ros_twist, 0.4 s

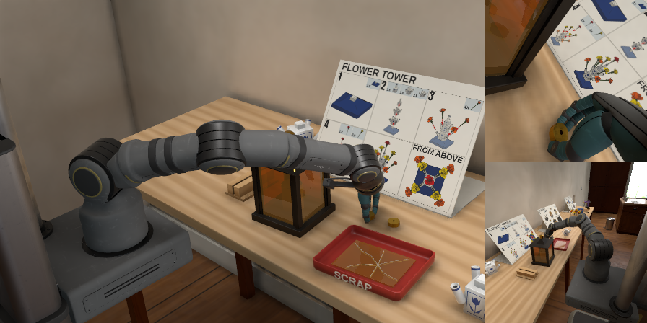R 562 -259 14, 0 0 -100, 91 41 0, 24, tips 13 20 104, 20 57 105, 5 57 105. Base. Camera -400 -1030 793, 55 70 -45, 75 -66 -10

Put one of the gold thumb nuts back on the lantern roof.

twist: {linear: {x: -0.002, y: 0.000, z: 0.004}, angular: {x: 0.00, y: 0.00, z: 0.00}}
gripper: {position: 0.006}
thumb: {thumb_x: -0.001, thumb_y: 0.004, thumb_z: -0.001}
index: {index_x: -0.001, index_y: -0.006, index_z: 0.000}
middle: {middle_x: 0.000, middle_y: -0.004, middle_z: -0.001}
cmd_vel: {linear: {x: 0.000, y: 0.000}, angular: {z: 0.000}}
